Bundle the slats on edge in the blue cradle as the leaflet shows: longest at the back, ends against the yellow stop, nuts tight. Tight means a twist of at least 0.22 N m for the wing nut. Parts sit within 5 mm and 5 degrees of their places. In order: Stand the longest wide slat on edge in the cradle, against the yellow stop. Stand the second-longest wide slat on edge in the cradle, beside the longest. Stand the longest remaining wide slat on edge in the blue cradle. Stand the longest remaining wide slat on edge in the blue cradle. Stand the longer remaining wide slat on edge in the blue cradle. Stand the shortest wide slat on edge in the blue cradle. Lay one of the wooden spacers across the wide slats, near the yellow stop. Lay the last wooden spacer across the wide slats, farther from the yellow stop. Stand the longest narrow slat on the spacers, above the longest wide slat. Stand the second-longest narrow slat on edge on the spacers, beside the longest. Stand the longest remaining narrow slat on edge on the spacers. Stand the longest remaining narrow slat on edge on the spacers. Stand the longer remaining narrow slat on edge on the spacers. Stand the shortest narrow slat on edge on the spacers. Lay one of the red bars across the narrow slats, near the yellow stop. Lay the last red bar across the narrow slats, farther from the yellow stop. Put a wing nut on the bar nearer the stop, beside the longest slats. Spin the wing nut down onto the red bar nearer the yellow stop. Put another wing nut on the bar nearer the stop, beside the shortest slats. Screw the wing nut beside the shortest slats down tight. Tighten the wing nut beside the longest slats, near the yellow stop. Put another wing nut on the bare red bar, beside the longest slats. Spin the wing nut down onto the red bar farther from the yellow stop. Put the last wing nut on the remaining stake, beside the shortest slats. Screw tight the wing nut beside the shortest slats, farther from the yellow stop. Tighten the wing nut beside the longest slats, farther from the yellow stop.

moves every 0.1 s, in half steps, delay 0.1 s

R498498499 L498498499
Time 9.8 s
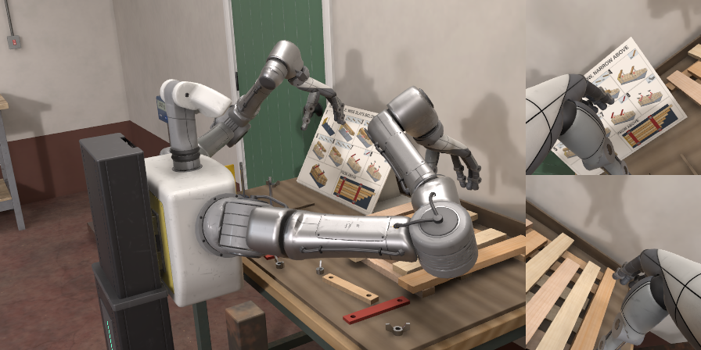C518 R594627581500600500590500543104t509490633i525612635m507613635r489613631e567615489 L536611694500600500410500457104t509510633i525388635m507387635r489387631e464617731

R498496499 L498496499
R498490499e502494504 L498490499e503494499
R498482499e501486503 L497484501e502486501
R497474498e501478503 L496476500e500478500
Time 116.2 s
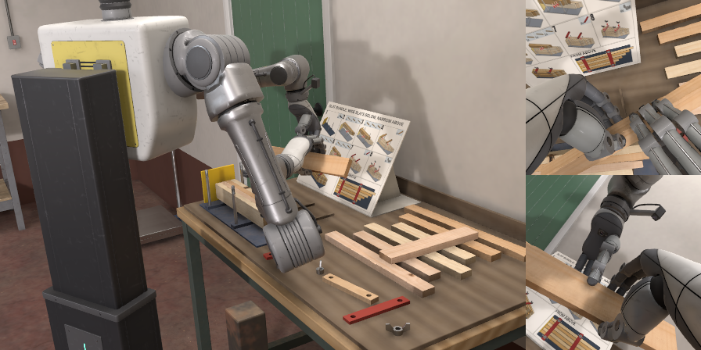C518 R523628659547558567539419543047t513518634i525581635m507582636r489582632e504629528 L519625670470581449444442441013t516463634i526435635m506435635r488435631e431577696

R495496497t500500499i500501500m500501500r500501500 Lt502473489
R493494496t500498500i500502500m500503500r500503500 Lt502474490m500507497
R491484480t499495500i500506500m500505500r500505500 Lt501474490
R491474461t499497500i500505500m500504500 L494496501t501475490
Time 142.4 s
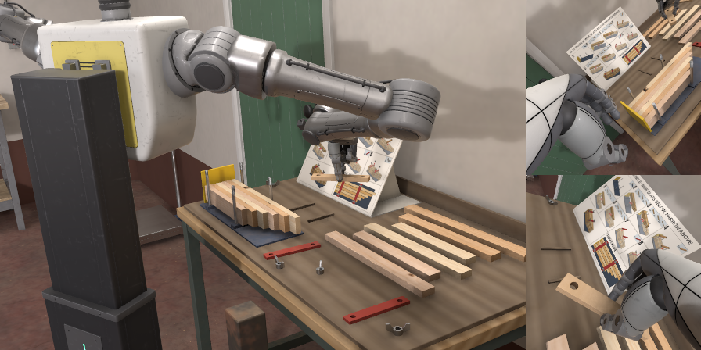C518 R538635653500600499529501596011t515531634i517567635m507548568r489547560e564574547 L414604731501599490401500487039t514477634i524422636m507421636r489421631e315523697

R401496591502470501500e492542615
R397500587502470501500e485538615
R395502586502470501500e477536617
R393500584502470501500e471530619
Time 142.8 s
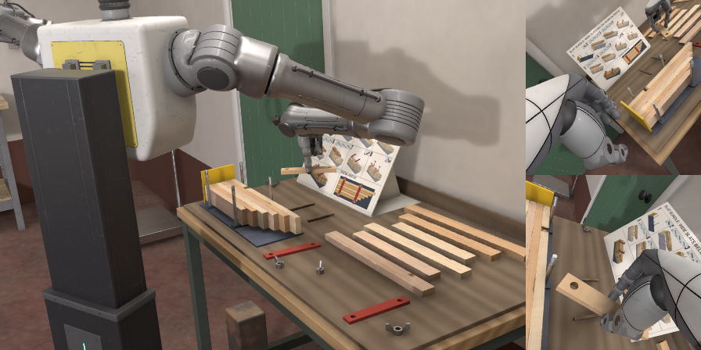C518 R517635672500600499508501600011t515531634i517567635m507548568r489547560e562582571 L414604731501599490401500487039t514477634i524422636m507421636r489421631e315522697

R393500584502470501500e465524617
R396502584502470501500e459516616
R396502584502470501500e453510614
R396500584502470501500e446504613
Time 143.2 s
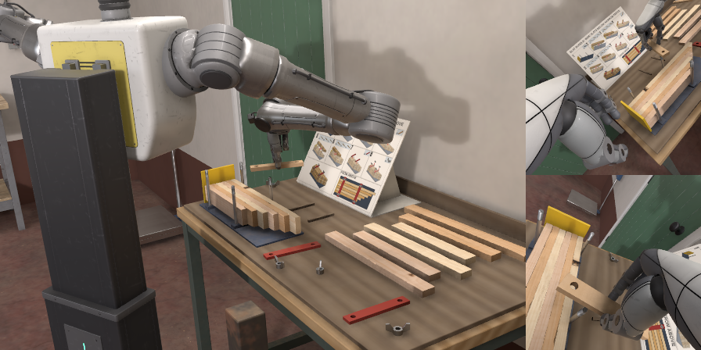C518 R495636690500600499486501599011t515531634i517567635m507548568r489547560e553585595 L413604731501599490401500487039t514477634i524422636m507421636r489421631e314522697

R396500584502472501500e440500611
R396500584502472501500e435494608
R397502582502472501500e429490602
R400500581502472501500e425484595 L502496497
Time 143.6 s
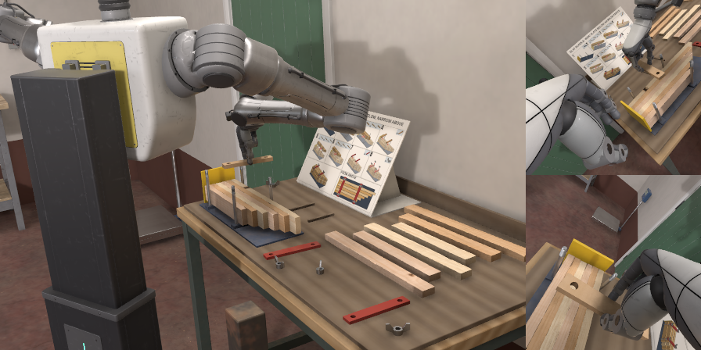C518 R472637708500600499465501594011t515531634i517567635m507548568r489547560e540584618 L413604731501599490401500487039t514477634i524422636m507421636r489421631e314523697

R413502571502476501500e427486579
R442510548503484502500e448494550
R469516523503492502500e468504525
R492510505e486508508
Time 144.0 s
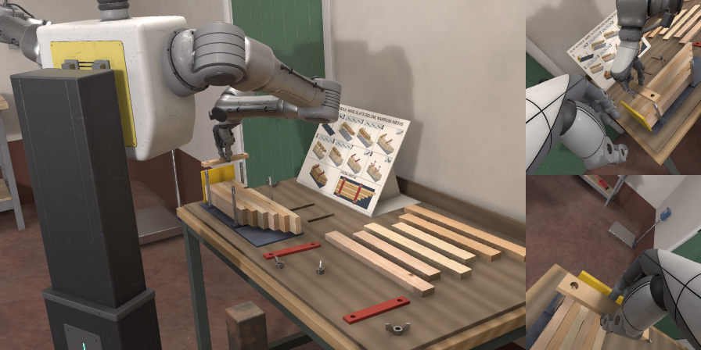C518 R458639719501600499453501588011t515531634i517567635m507548568r489547560e528582630 L413604731501599489401500487039t514477634i524422636m507421636r489421631e315523697

R501502498502500501500
hold
hold
hold
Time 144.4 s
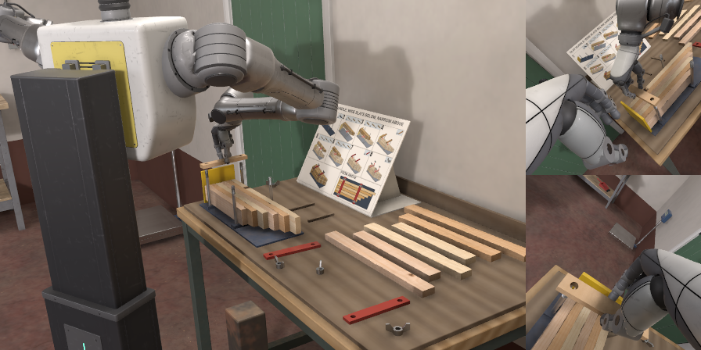C518 R459640720500600500453500588011t515531634i517567635m507548568r489547560e528582630 L414604731501599490401500487039t514477634i524422636m507421636r489421631e315523697

hold
R501498494 L503498495
L504498493
hold
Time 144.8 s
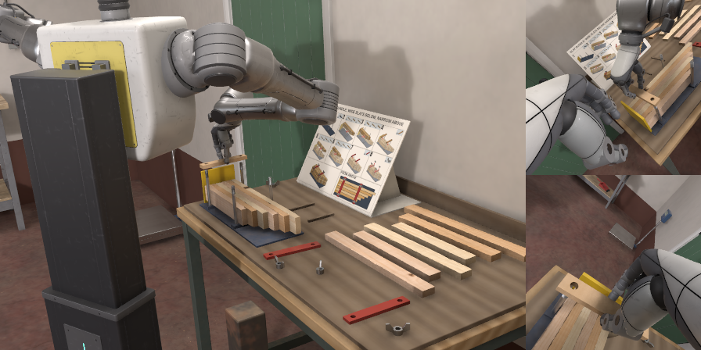C518 R458640719500600500453500588011t515531634i517567635m507548568r489547560e528582630 L414604731501599489401500487039t514477634i524422636m507421636r489421631e315523697

R502496497
hold
hold
R499502497500502500500
R498504496503506499500
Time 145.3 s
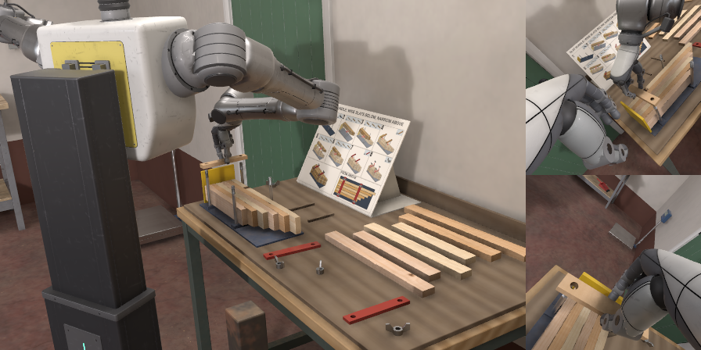C518 R459640719500600500454500589011t515531634i517567635m507548568r489547560e528583630 L414604731501599489401500487039t514477634i524422636m507421636r489421631e315523697

R498506496503506499500
R498504496
R499506497
R499508497
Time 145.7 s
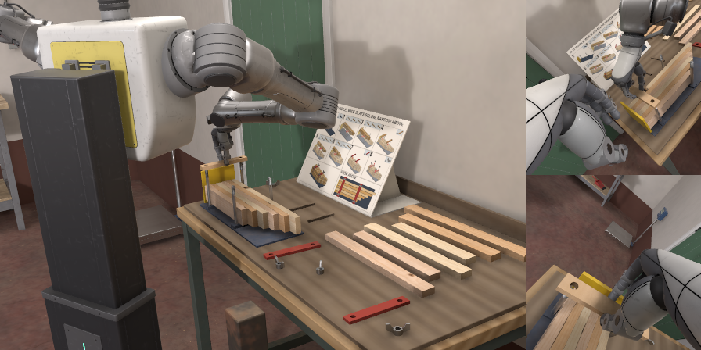C518 R458641719500600501456500590011t515531634i517567635m507548568r489547560e527585629 L414604731501599490401500487039t514477634i524422636m507421636r489421631e315523697

R499512497
R500516496
R500526496
R502536497
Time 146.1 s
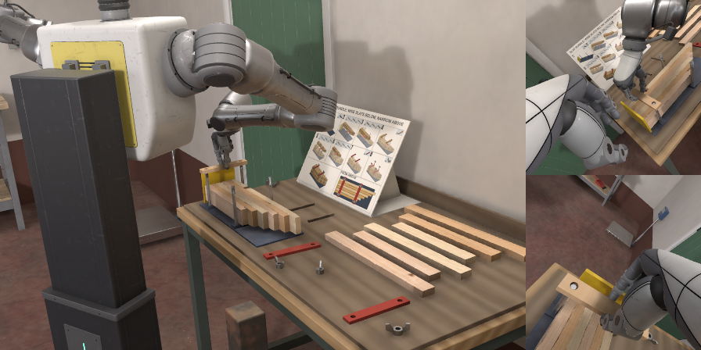C518 R458645719500600500456500590011t515531634i517567635m507548568r489547560e526587629 L414604731501599490401500487039t514477634i524422636m507421636r489421631e315523697

R501546498
R501552498
R499548497
R500538496
